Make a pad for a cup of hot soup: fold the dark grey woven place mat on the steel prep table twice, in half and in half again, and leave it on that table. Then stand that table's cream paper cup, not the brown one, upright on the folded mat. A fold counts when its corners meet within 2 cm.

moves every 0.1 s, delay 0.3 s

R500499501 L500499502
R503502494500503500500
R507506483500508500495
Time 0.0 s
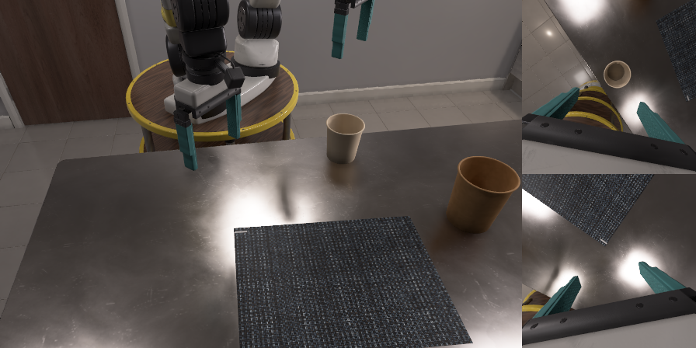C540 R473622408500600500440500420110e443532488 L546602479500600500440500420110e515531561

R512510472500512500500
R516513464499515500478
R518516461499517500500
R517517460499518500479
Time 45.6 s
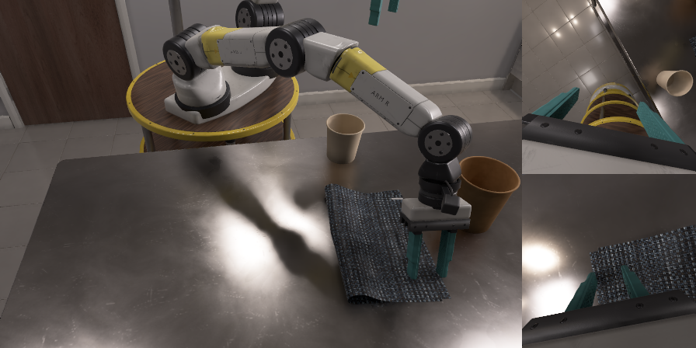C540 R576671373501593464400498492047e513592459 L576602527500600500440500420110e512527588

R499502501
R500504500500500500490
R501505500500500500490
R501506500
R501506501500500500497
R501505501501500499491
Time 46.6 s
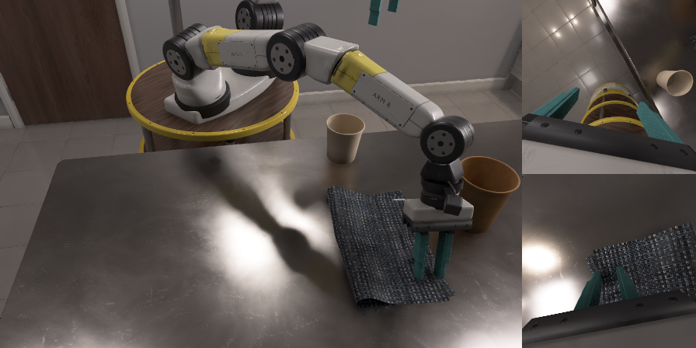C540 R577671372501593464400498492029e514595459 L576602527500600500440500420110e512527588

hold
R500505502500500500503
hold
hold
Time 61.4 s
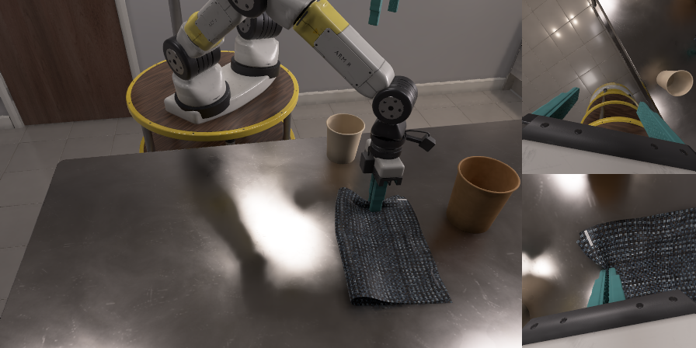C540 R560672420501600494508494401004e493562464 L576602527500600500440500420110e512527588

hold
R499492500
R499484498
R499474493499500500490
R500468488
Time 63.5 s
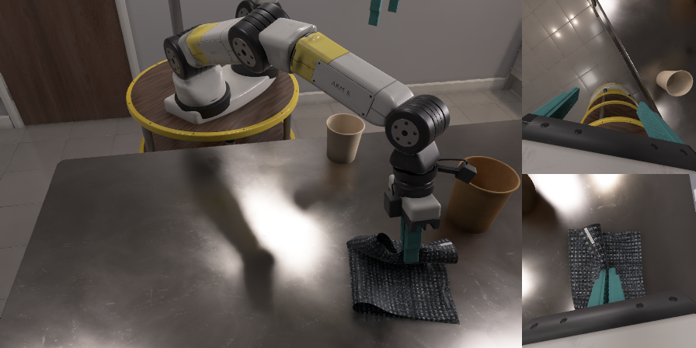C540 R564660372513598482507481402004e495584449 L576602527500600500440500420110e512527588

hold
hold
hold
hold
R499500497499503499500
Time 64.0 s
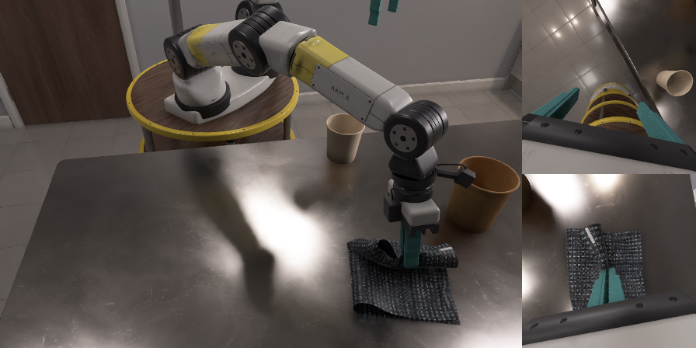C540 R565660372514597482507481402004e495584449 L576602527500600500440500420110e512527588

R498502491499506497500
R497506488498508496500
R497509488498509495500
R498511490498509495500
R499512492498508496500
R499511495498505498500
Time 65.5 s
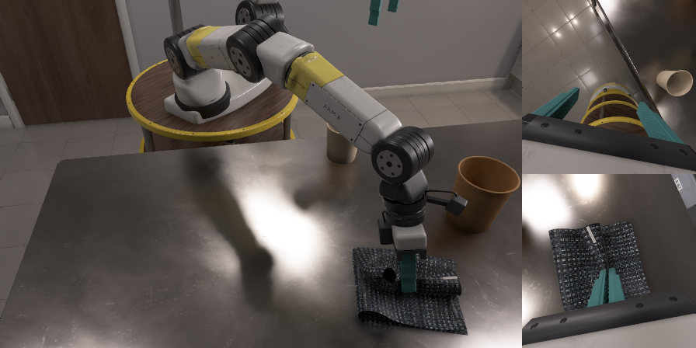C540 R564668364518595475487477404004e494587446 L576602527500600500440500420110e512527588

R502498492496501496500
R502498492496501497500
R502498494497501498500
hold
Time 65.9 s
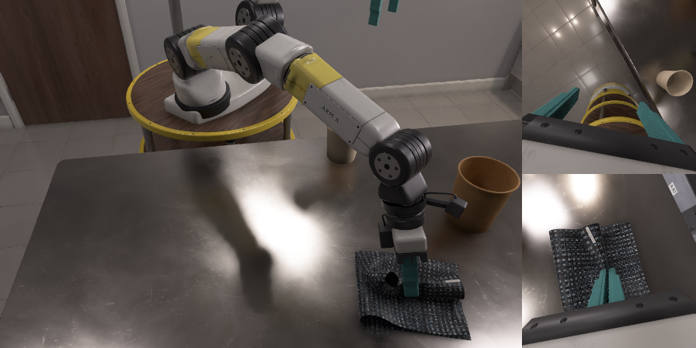C540 R565668360522593471485474405004e493587446 L576602527500600500440500420110e512527588

R500499500499500499500
hold
hold
R500492503
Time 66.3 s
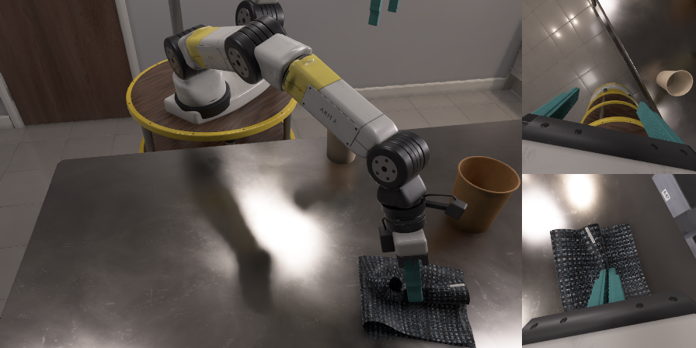C540 R565668358523592469483472405004e493587446 L576602527500600500440500420110e512527588

R502485505
R503479509501500501500
R503476514503499503500
R503474519505498504500
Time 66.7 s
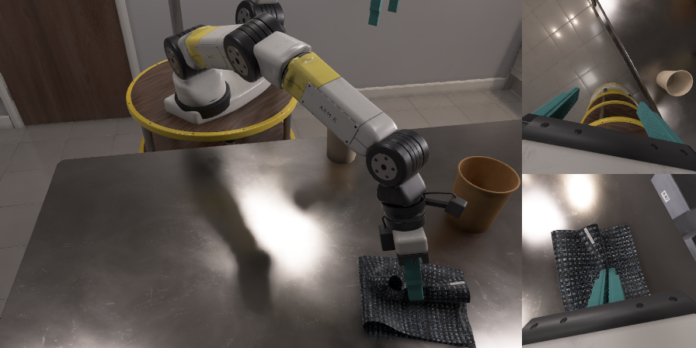C540 R566665359524592469483472405004e493585447 L576602527500600500440500420110e512527588

R504476525506498505500
R504479530507498506500
R503481533507498506500
R502484535508497506500
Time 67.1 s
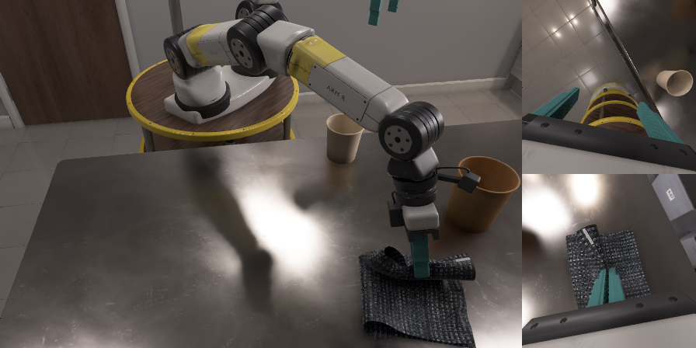C540 R568654367519595475487477403004e496583449 L576602527500600500440500420110e512527588

R501488536508497507500
R502492537508497506500
R501494538507498506500
R500496537507498506500
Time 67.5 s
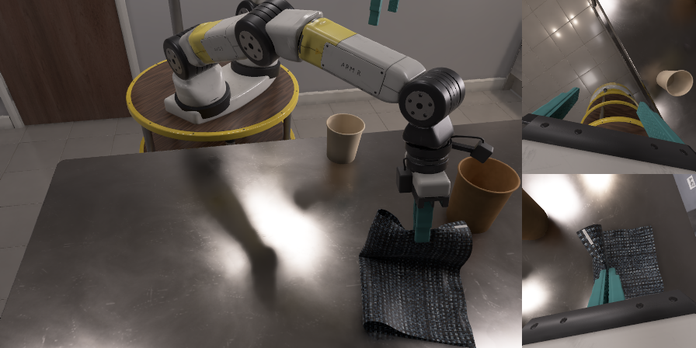C540 R569648381511598486493487401004e500581453 L576602527500600500440500420110e512527588

R500498535507498505500
R500502534506498504500
R500503532
R500503529502499501500
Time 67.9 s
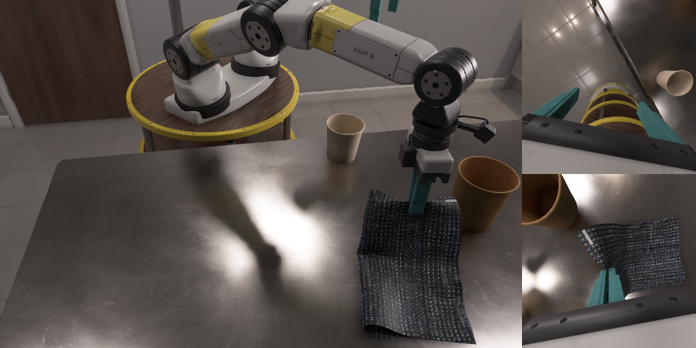C540 R570646396503600497497497400004e502577457 L576602527500600500440500420110e512527588

R500504527
R499505521
R499504515500500500500
R499501509
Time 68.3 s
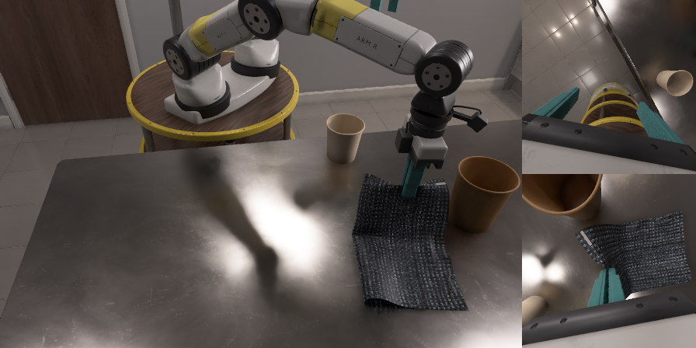C540 R570648409500600500498500400004e499569462 L576602527500600500440500420110e512527588

hold
hold
hold
hold
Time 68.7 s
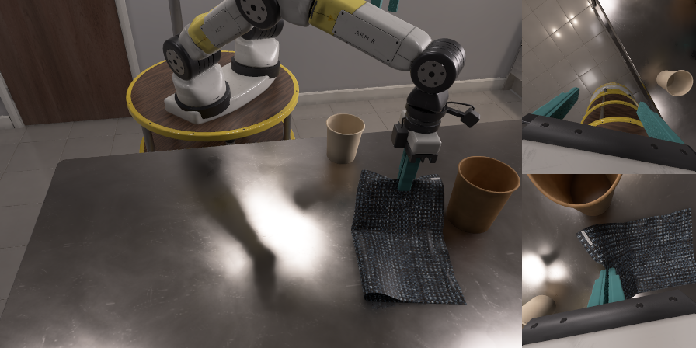C540 R570649413500600500498500400004e498566463 L576602527500600500440500420110e512527588

R499494500
R499488498
R499484496
R499484493
R499485489
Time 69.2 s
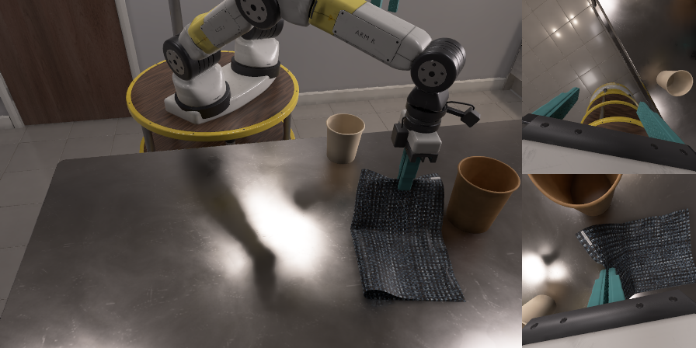C540 R570648413500600500498500400004e498566463 L576602527500600500440500420110e512527588

R499488486499501499500
R499493483
R498497482
R498500485
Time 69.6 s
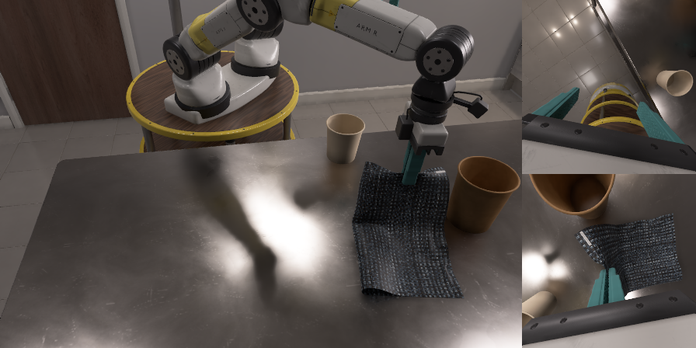C540 R570641408500600500498500400004e500569462 L576602527500600500440500420110e512527588

R498500489
R499500494
R499500499
hold
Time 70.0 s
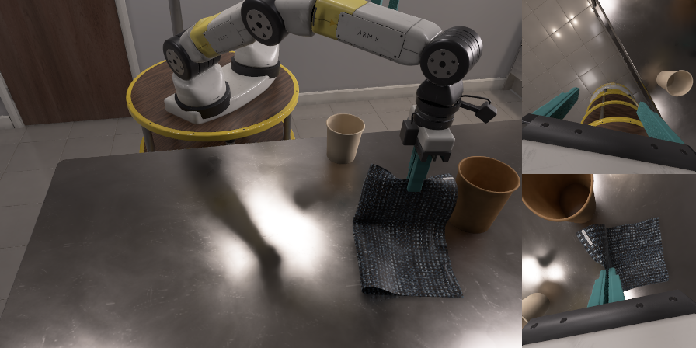C540 R570640401501600499497499400004e502576459 L576602527500600500440500420110e512527588

hold
hold
hold
R498501494
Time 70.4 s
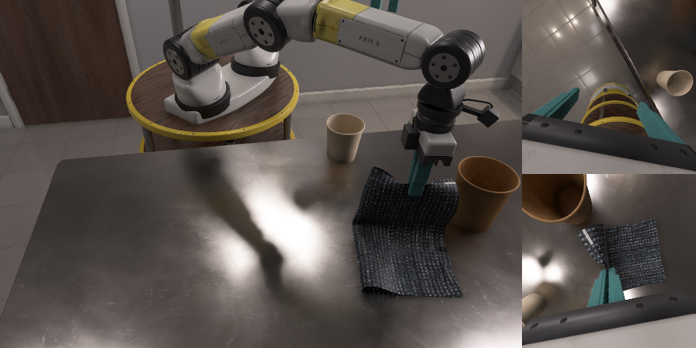C540 R570641400501600499497499400004e503576459 L576602527500600500440500420110e512527588

R496504486499500499500
R494510480498500498500
R494512477497500497500
R493515476496500497500
R493518477495500496500
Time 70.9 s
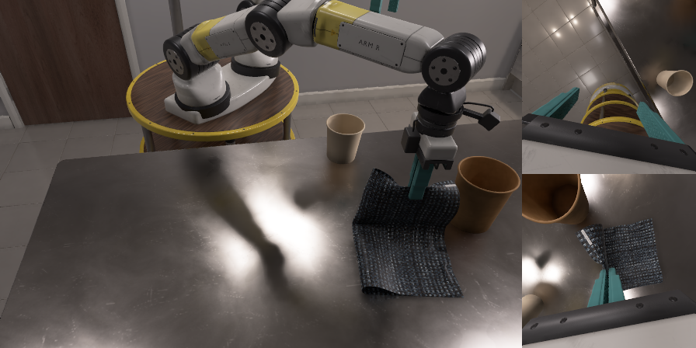C540 R569642396502600498497498400004e503580456 L576602527500600500440500420110e512527588

R493520478495500496500
R494521481495500496500
R495523485496500497500
R496522489
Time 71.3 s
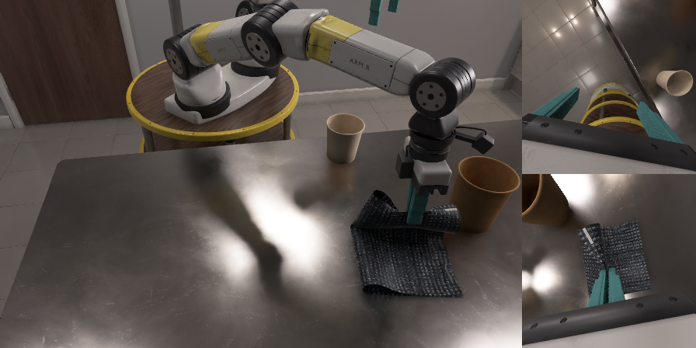C540 R567650385507599492497493400004e500582453 L576602527500600500440500420110e512527588

R497519493499500499500
R497514496
R498507500
R499502501
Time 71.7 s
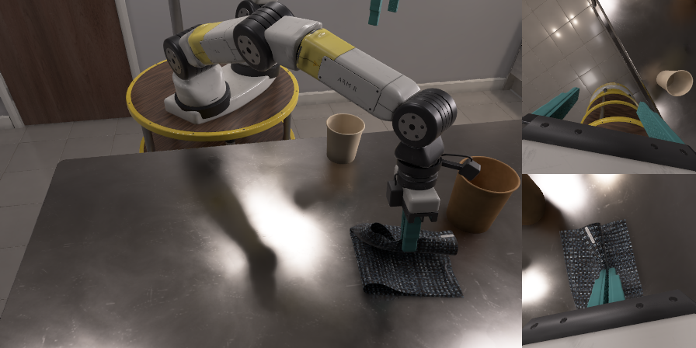C540 R565661378510599488497489401004e498585450 L576602527500600500440500420110e512527588

hold
hold
hold
R499504501500500501500
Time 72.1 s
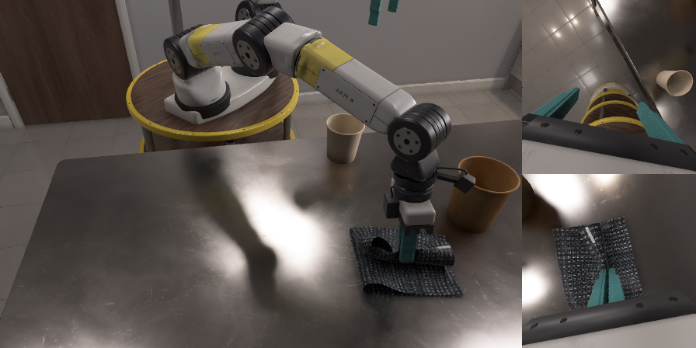C540 R565663377511599488497488401004e497585450 L576602527500600500440500420110e512527588

R500508501
R500511501500501501500
R499509501501501501528
R499505501
R499501501
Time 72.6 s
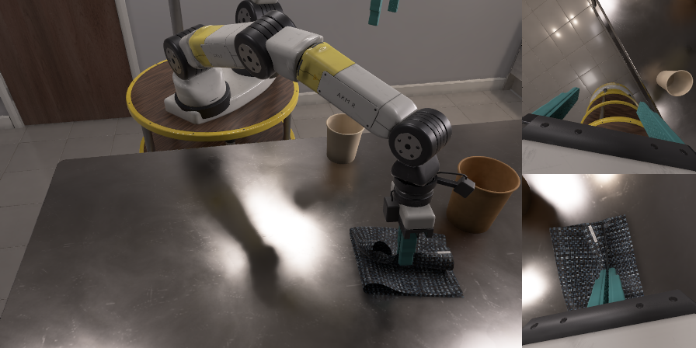C540 R565666377509599488496489401004e499587449 L576602527500600500440500420110e512527588

hold
hold
hold
R499497502499500500504
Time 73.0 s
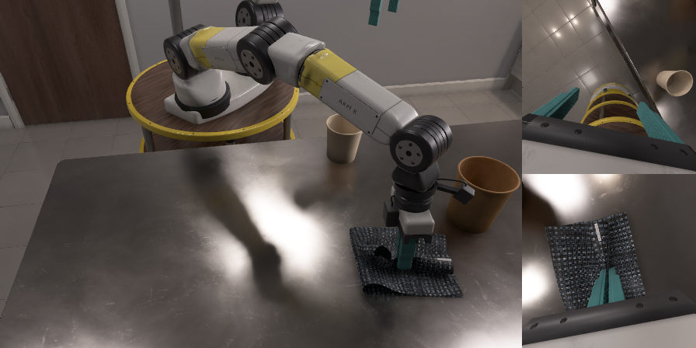C540 R565668377508599489496490401029e499589449 L576602527500600500440500420110e512527588

R499488502
R498477502500500500506
R495469504
R492465506500500500503
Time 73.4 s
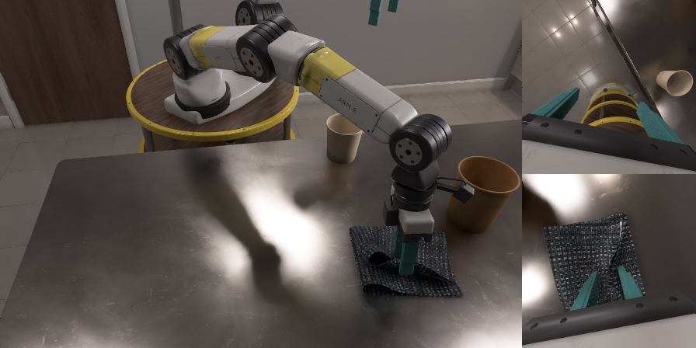C540 R565666377508599488496489401036e499588449 L576602527500600500440500420110e512527588

R489470507
R488479507
R492489505
R497495503
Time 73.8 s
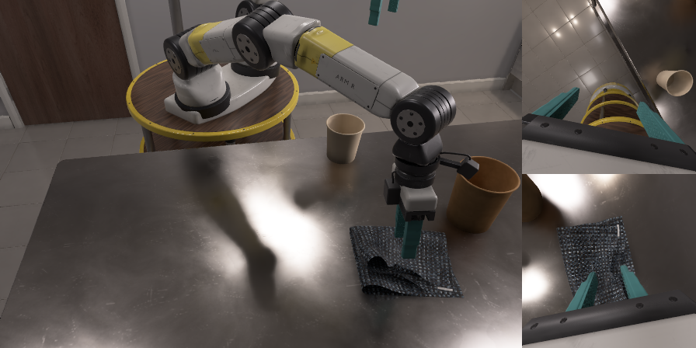C540 R562653379509599489496489401045e496580451 L576602527500600500440500420110e512527588

hold
hold
R488500501503500502540
R477502500506500503540
R473511500508500505540
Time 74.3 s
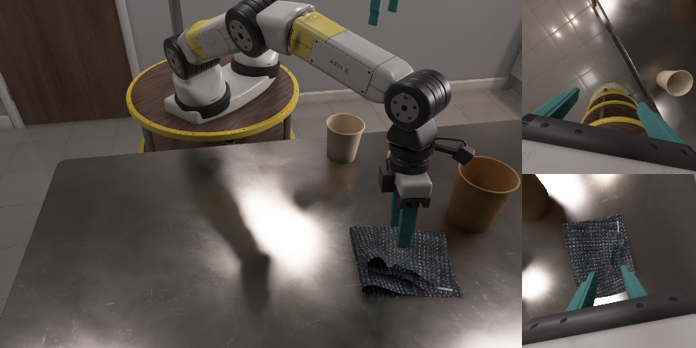C540 R560650380508599489496489401045e494577452 L576602527500600500440500420110e512527588

R475521501509500506540
R484529502506500504540
R492531502503500501524
R496528502
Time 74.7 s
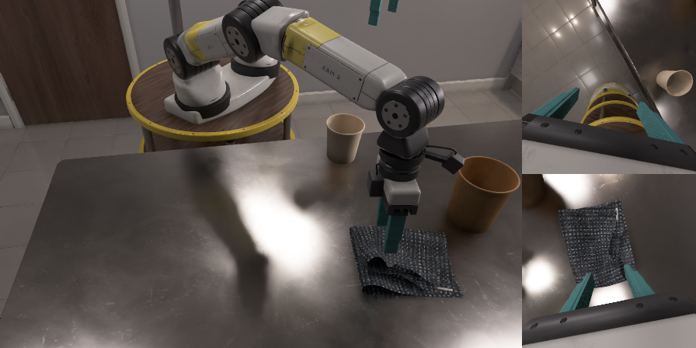C540 R550655379501600500496500400086e493583448 L576602527500600500440500420110e512527588

R498524501
R499518501
R499512501
R499506501
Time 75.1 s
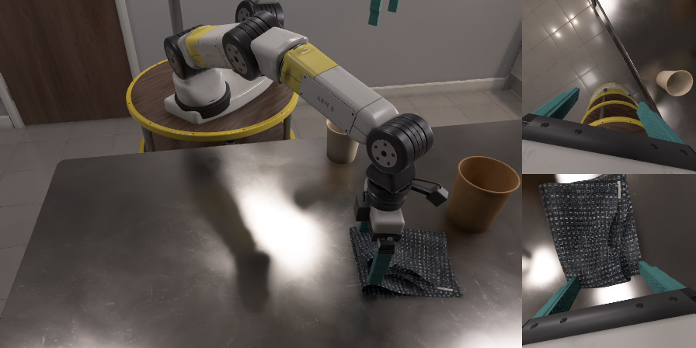C540 R548666380500600503496503400110e492587446 L576602527500600500440500420110e512527588

hold
hold
hold
hold
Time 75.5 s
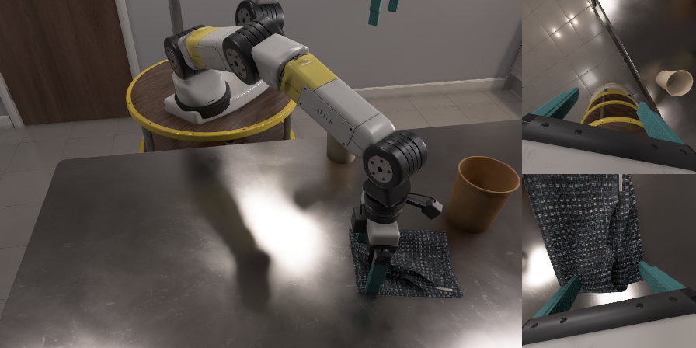C540 R548671379500600503496503400110e492588445 L576602527500600500440500420110e512527588

R500500502
R500502502
R499504501500500500490
R499505500500500500490
R499506499500500501490
R499506499
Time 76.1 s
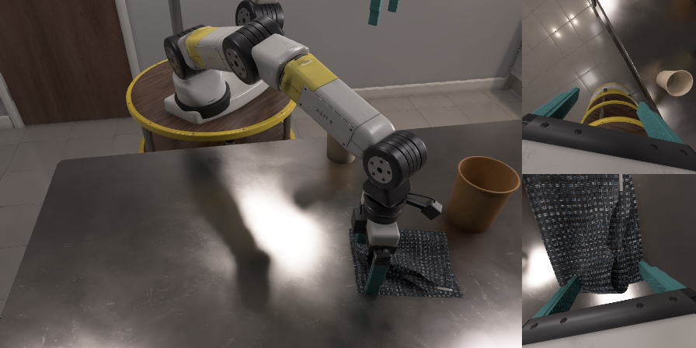C540 R548672379501600502496502400110e492588445 L576602527500600500440500420110e512527588

R499505498
R498505498500500500490
R498505498500500500490
R498505498500500500497
